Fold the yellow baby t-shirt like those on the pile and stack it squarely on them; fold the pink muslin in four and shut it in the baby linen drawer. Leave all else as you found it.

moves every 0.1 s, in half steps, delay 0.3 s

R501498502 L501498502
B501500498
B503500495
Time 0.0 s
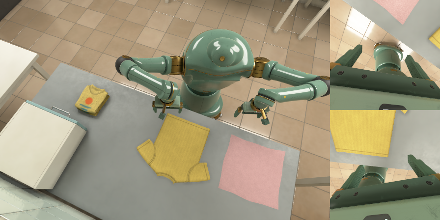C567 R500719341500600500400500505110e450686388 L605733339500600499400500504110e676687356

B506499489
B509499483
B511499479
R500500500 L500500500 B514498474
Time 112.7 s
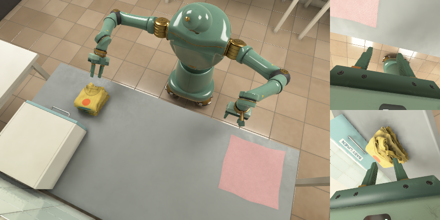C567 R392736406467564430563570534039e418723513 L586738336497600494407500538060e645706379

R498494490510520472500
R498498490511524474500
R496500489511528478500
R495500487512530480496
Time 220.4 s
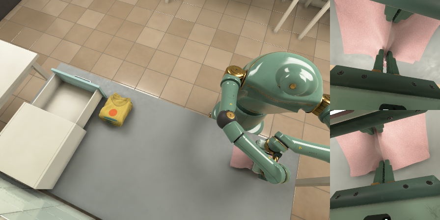C567 R613751274508598519593500462002e570706324 L620752294499600496407500538009e692694279

R500478500498500501500 L500476500498500501500
R499480503498500501500 L501478502498500501500
R499484503498500501500 L501480502
R501486502 L501484502498500501500
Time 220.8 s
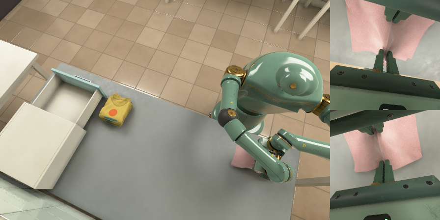C567 R613747274507598517593500462002e570703325 L620747294498600493407500538009e693690281

R500490500 L500490500
hold
R500498500498500501500
hold
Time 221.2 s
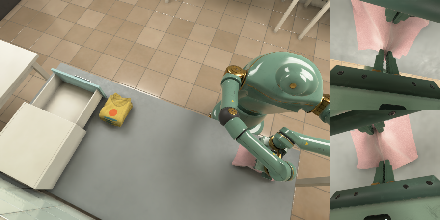C567 R613743275507598517593500462002e571700325 L620743294497600492407500538009e693688282

hold
R501500502
R501496502 L501494502496500501500
R501486502496498501500 L501486502494498502500
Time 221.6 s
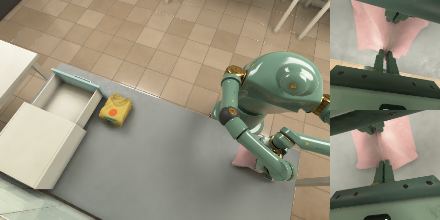C567 R613743274507599516593500462002e571700325 L620743294497600492407500538009e693687282

R501478502494496502500 L501478502495496504500
R501472502 L501474502
R500472500 L501470502498500501500
R500468500 L501468502
R501466502 L501466502
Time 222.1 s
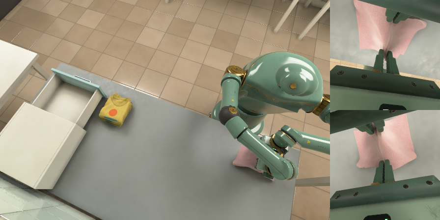C567 R613741275506599514593500464002e571698326 L620741294496599489407500536009e694685283

R501466502 L501464502
R501466502501502502500 L501464502500502500500
R500464500 L500464500
R501466502500502500500 L500466500
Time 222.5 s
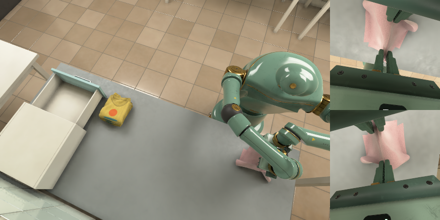C567 R613734274506599514593500464002e573694327 L621734294495599488407500536009e695682285

R499470503 L501470502500502500500
R498472501500502500500 L501472502500504500500e503496503
R498474501498506501500 L502474499498506501500e499502498
R496476501496508501500 L504476499498508501500e502506495
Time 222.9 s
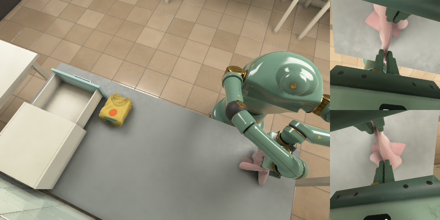C567 R613727275506599514593500463002e576690328 L621727294495599489407500537009e695678288

R493478503496512501500 L502478499496510501500e500506496
R493478503496516501500 L503478497494514500500e501504497
R493478503494518502500 L503480497494518500500
R491480504493520503500 L503480497493522503500
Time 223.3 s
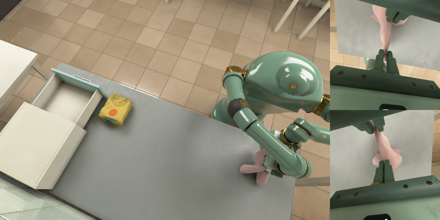C567 R612722275506599512591500459002e578687330 L621721294494599488409500541009e695678288

R487480505493524503500 L504480494493524503500
R487480505490528502500 L503482492490526502500
R487482505490530502500 L503484492489528500500
R485482506489530500500e467506509 L503484492489530500500
